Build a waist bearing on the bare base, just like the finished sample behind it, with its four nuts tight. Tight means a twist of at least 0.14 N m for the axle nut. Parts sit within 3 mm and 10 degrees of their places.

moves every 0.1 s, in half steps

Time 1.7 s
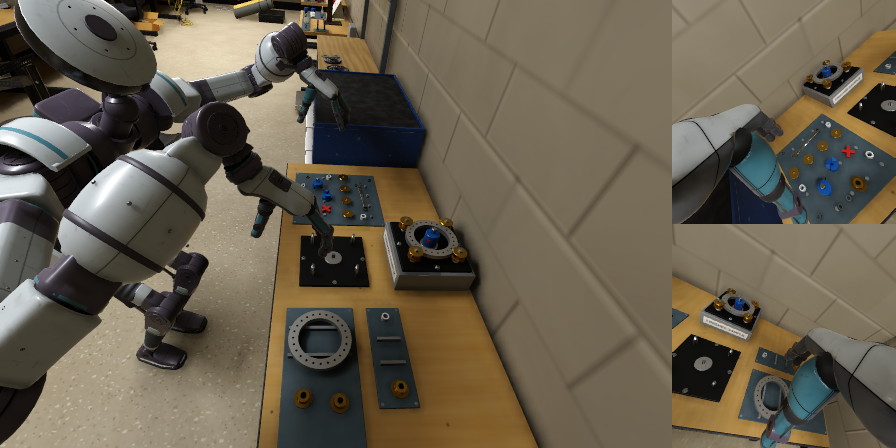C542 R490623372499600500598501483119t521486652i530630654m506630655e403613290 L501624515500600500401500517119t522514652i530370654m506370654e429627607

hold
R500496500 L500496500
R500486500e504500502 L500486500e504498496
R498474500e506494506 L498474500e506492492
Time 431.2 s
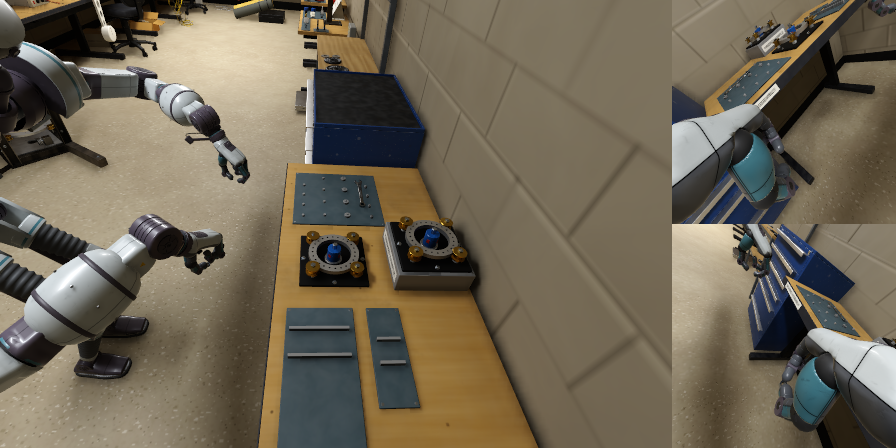C542 R426693410501600500554499584000t524543633i527570635m509555581e347661298 L419698526501600500407501537009t524463633i527421635m508446593e307641611

R500462500e498462504 L500460500e498468496
R500458498e498460504 L500458500e498464496
R500456498e498458504 L500456500e498464498
R500456500e500458502 L500456500e498464498
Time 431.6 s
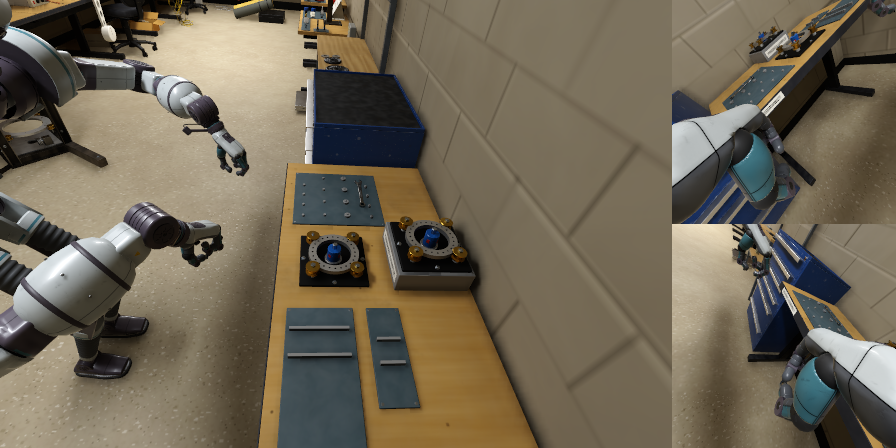C542 R426685410501600500554499584000t524543633i527570635m509555581e347652298 L419689526501600500407501537009t524463633i527421635m508446593e307634611

R500458502e500460504 L500456500e498464498
R500456500e500460504 L500456500e498464498
R500458500e498460504 L500458500e498464496
R500458500e498458504 L500460500e498464496
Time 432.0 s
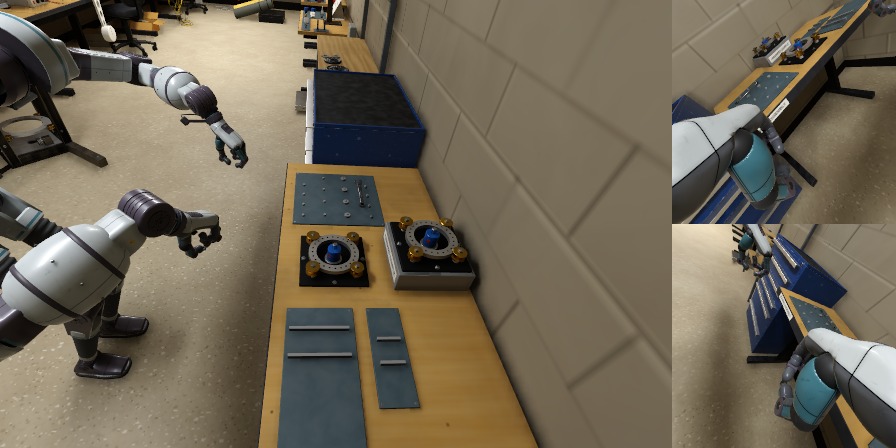C542 R426676410501600500554499584000t524543633i527570635m509555581e346644299 L419680526501600500407501537009t524463633i527421635m508446593e306627610

R500456500e498456504 L500458500e498464496
R500456500e498458504 L500456500e498464496
R500458500e498460504 L500456500e498464496
R500462500e496460506 L500462500e496466494
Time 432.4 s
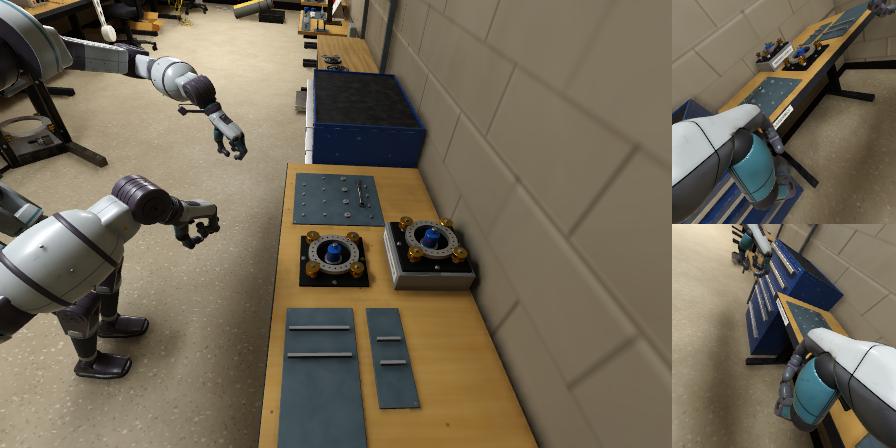C542 R426667410501600500554499584000t524543633i527570635m509555581e346636300 L419672526501600500407501537009t524463633i527421635m508446593e306619609

R500466500e494458506 L500466500e496466494
R498470500e492458506 L500470502e494468492
R498478500500500502500e492468506 L498478500e494476494
R498486500e494480506 L498486498500500502500e496486494
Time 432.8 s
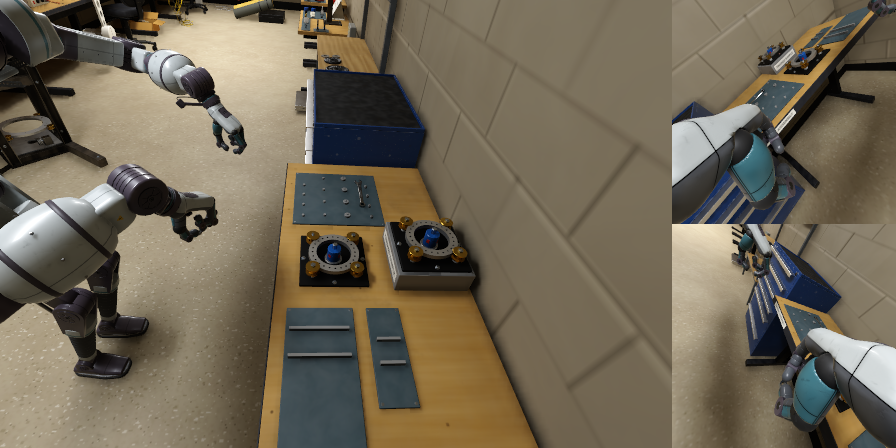C542 R425662410500600500554500584000t524543633i527570635m509555581e344628301 L418666526501600500407501537009t524463633i527421635m508446593e304613608

L498494500e498496496
R500498500 L500498500
L500500500
hold
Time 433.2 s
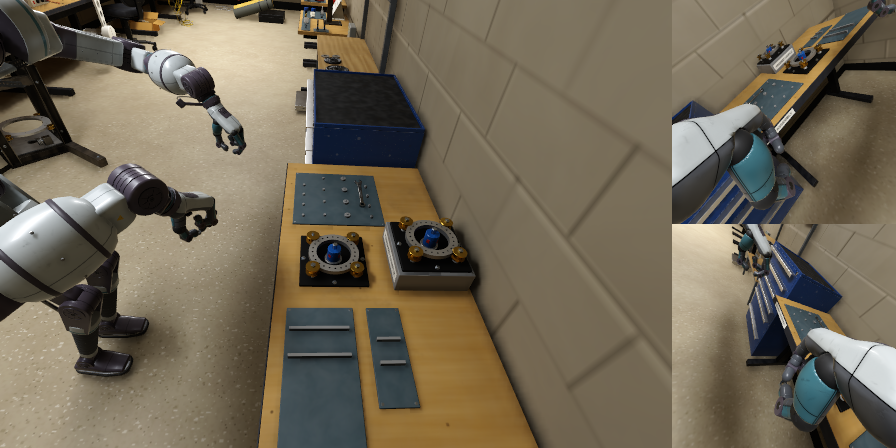C542 R425662410500600500554500584000t524543633i527570635m509555581e343627301 L418666526500600500407500537009t524463633i527421635m508446593e304613607

R500496500
hold
B502500500
B509501500
B522501500
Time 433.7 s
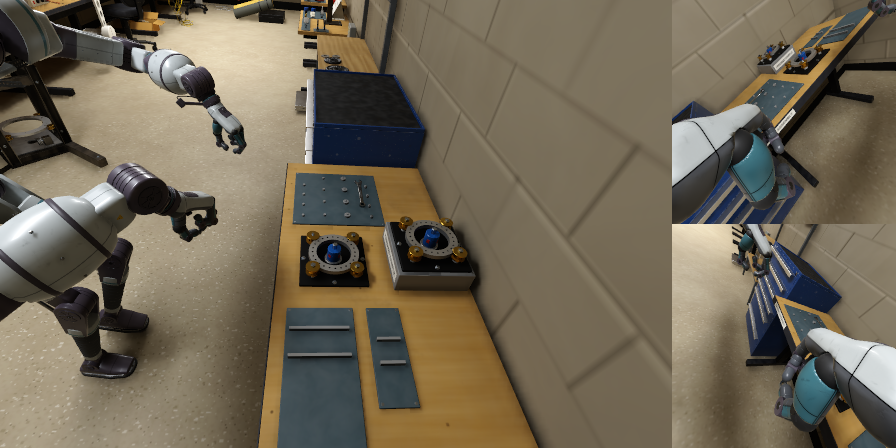C542 R426661410500600500554500584000t524543633i527570635m509555581e344627301 L419666526500600500407500537009t524463633i527421635m508446593e305613607

B537502500
B550503500
B559504500
B564504500
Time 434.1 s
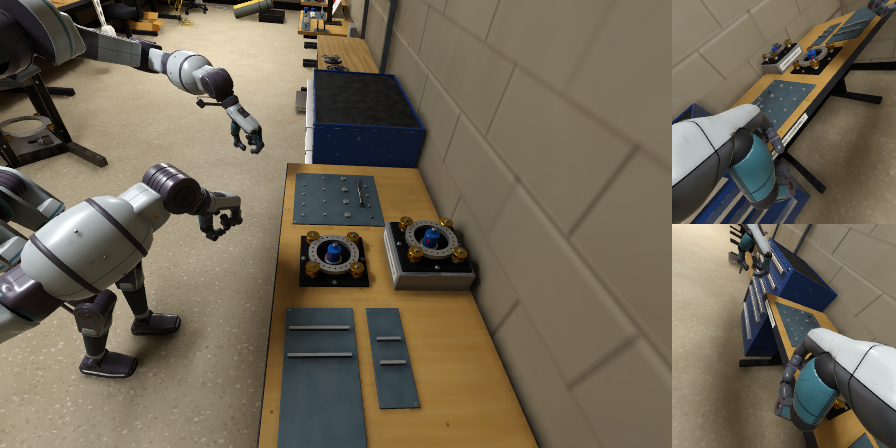C542 R445662412500600500554500584000t524543633i527570635m509555581e363627303 L438666529500600501407500537009t524463633i527421635m508446593e324613610

B565503501
B562503501
B556503500
B547503500
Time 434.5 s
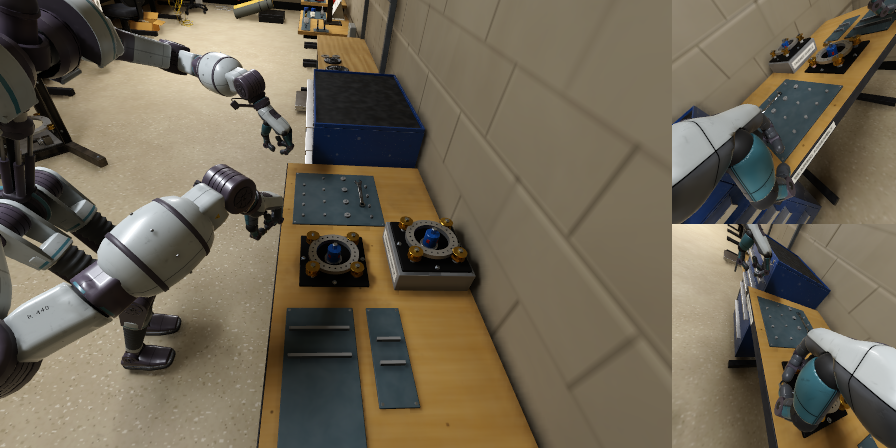C542 R471662416500600500554500584000t524543633i527570635m509555581e389627306 L464666532500600500407500537009t524463633i527421635m508446593e349613613

B536502500
B522501500
hold
hold
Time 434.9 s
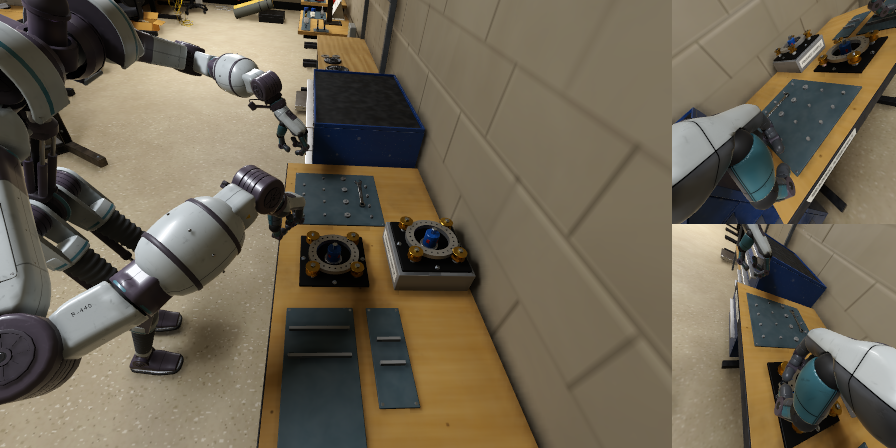C542 R482662417499600500554500584000t524543633i527570635m509555581e399627308 L475667533499600500407499537009t524463633i527421635m508446593e360613614

hold
hold
hold
hold
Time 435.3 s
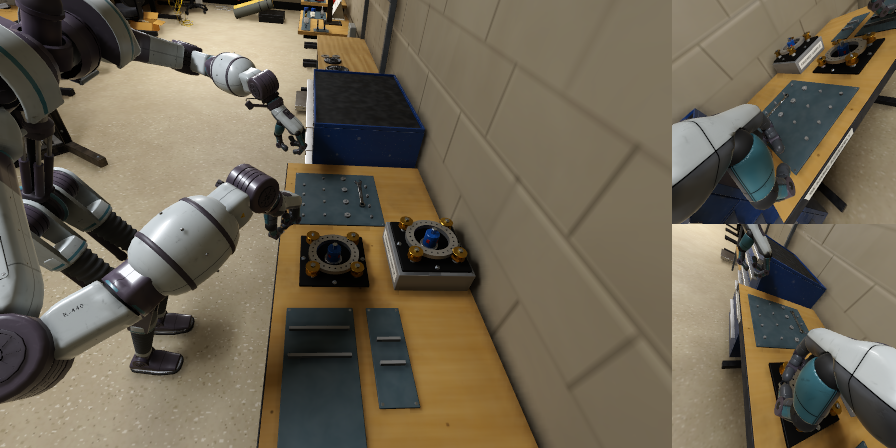C542 R480662417500600500554500584000t524543633i527570635m509555581e399627307 L473666533500600500407500537009t524463633i527421635m508446593e359613614

hold
hold
hold
hold
